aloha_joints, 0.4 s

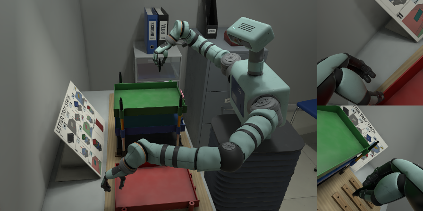R joints 84 79 -33 122 120 -111 87, 461 -215 335, 4 0 -100, 98 21 4, 5, tips 14 31 104, 18 50 105, 4 47 106. L joints 76 68 -69 73 86 -58 50, 663 369 93, 0 0 -100, -100 -6 0, 29, tips 12 -18 104, 18 -60 105, 4 -60 105. Torso joints 217. Base. Camera 564 1072 888, -7 -85 -53, -100 6 3
[1.318, 1.180, -1.202, 1.280, 1.507, -1.005, 0.866, 0.35, 0.012, -0.018, 0.104, 0.018, -0.060, 0.105, 0.004, -0.060, 0.105, 1.460, 1.380, -0.582, 2.130, 2.098, -1.934, 1.515, 0.06, 0.014, 0.031, 0.104, 0.018, 0.050, 0.105, 0.004, 0.047, 0.106, 0.217, 0.000, 0.000, 0.000]

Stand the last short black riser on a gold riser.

[1.319, 1.180, -1.202, 1.281, 1.508, -1.006, 0.866, 0.35, 0.012, -0.018, 0.104, 0.018, -0.060, 0.105, 0.004, -0.059, 0.105, 1.597, 1.321, -0.649, 2.263, 2.167, -1.984, 1.730, 0.00, 0.014, 0.041, 0.100, 0.017, 0.044, 0.103, 0.004, 0.042, 0.104, 0.216, 0.000, 0.000, 0.000]
